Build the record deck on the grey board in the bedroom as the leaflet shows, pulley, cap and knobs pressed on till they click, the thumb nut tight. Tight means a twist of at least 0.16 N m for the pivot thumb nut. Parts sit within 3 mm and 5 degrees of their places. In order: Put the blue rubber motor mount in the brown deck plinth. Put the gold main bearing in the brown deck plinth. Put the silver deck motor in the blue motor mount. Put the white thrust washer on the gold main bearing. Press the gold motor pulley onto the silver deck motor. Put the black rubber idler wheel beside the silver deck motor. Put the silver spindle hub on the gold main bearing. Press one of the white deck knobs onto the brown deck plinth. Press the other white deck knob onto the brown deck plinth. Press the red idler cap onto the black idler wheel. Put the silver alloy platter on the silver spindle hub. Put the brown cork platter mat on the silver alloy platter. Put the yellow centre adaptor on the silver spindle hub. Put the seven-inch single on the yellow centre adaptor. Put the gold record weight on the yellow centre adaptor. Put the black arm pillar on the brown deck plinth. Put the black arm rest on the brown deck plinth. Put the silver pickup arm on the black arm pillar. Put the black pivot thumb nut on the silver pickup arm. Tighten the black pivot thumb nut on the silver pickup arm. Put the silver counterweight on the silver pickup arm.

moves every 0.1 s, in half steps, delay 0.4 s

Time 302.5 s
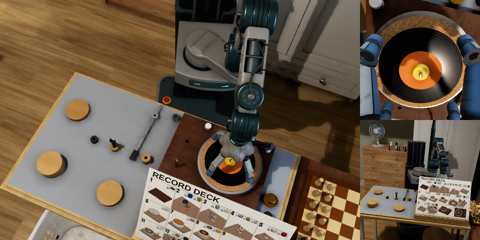C563 R546787364500600500418500443161t500408658i592500657m500593657r408500658e554688427

R590478494502512500500t500511500i488500500m500488500r511500500
R599510485502514500500t500511500i488500500m500488500r511500500
R594526466500514498500t500511500i488500500m500488500r511500500
R584526444500512498500t500511500i488500500m500488500r511500500
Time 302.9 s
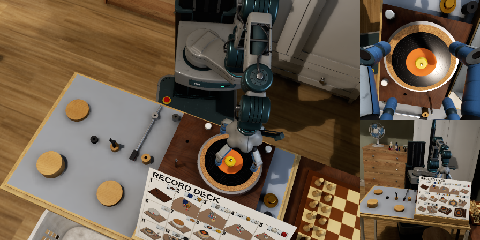C563 R551767364500600499417500445132t500425658i575500658m500576657r423500658e555686434

R561524420500510498500t500511500i488500500m500488500r511500500
R543528407498510500500t500511500i488500500m500488500r511500500
R530542410498510500500t500512500i488500500m500488500r512500500
R526558423498508498500t500512500i488500500m500488500r512500500
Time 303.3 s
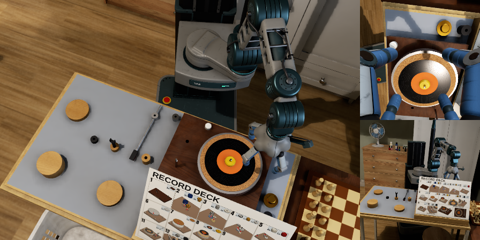C563 R571769359500600500411500454105t500438658i561500658m500562657r436500658e561688430

R518574446t500513500i488500500m500488500r512500500
R511582469t500513500i487500500m500488500r513500500e512536463
R504576486t500513500i487500500m500488500r513500500
R499568496t500506500i494500500m500489500r513500500
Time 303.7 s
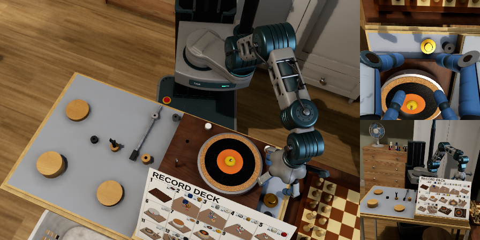C563 R580776341499600501408500460078t500452658i548500658m500549658r449500658e565696412

R496556499t500505500i494500500m500495500r506500500
R498544500t500502499i499500499
R502530500t500506498i492500498m500495498r506500498
R500518500t500501500i498500500m500498500r503500500
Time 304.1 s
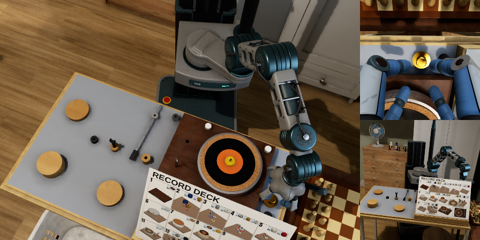C563 R582792335500600501408500461049t500467658i534500658m500535658r463500658e567704402

R500508500r502500500
R500502500t500498501i502500501
hold
hold
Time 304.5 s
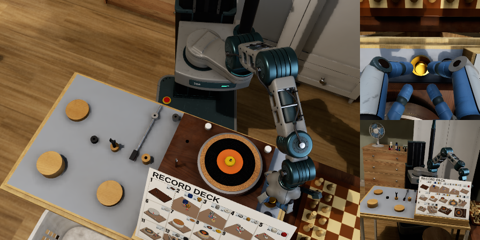C563 R582801335500600500408500461039t500472657i529500657m500530657r470500657e568707399

R498518500
R500536500
R500542500
R502536498
R500522498
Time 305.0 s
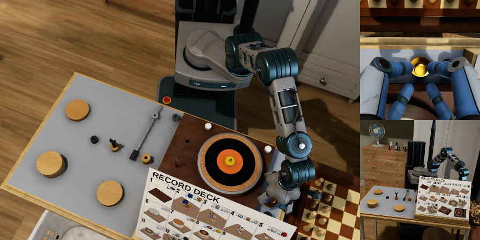C563 R582801335500600500408500461040t500471658i529500658m500529658r471500658e568707399

hold
hold
Rt500507500i494500500m500494500r506500500
Rt500504499i497500499m500497499r503500499
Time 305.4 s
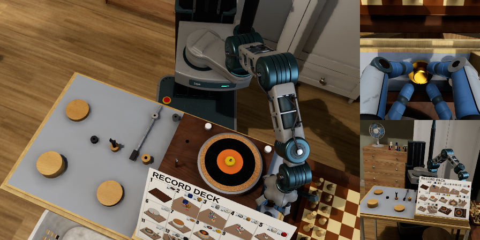C563 R582809335500600501408501461040t500471658i529500658m500529658r471500658e568710397

Rt500508497i488500496m500488496r512500496
Rt500506500i495500500m500495500r505500500
Rt500503501i497500501m500497501
Rt500498501i502500501m500501501r499500501
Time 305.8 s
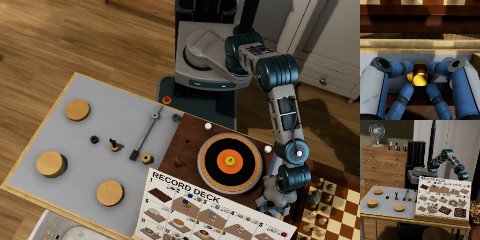C563 R582810335500600500408500461038t500472658i529500658m500529658r471500658e568710396

Rt500504497i491500495m500490495r510500495
Rt500511493i481500490m500480489r520500489
Rt500510494i483500491m500483491r517500491
Rt500508496i485500493m500485492r515500492
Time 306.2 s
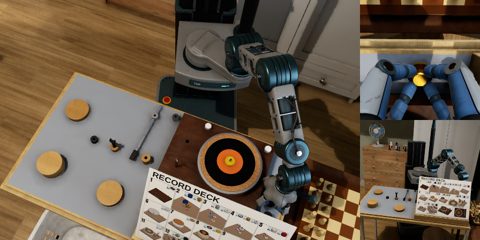C563 R582810335500600500408500461025t500479658i522500657m500523657r478500657e568710396

Ri485500492m500485492
Rt500508496m500484492r516500492
Rt500509496i484500492
Rm500483491r517500491
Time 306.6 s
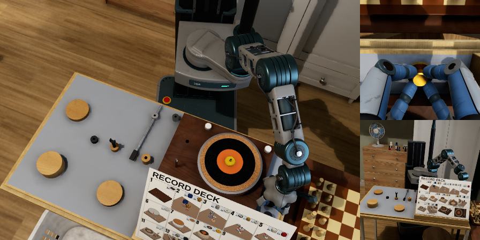C563 R582810335500600500408500461022t500480655i521500656m500521656r479500656e569710396

Ri483500491
Rm500482491
R500496502t500510495i482500490m500482490r518500490
Rm500481490r519500490
Ri481500490
Rt500511495m500480489r520500489
Ri480500489
R498484500m500479488r521500488
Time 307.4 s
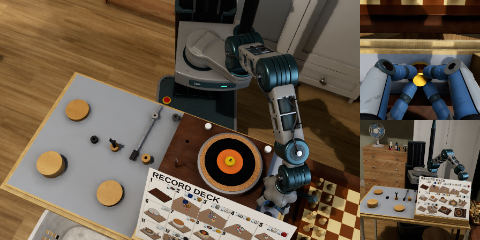C563 R582810335500600500408500461022t500480655i520500656m500521656r480500656e569710396

R498460498t500512494i479500488
R496432497m500478488r522500488
R494408501i478500488
R484400510500502500500
R474402522
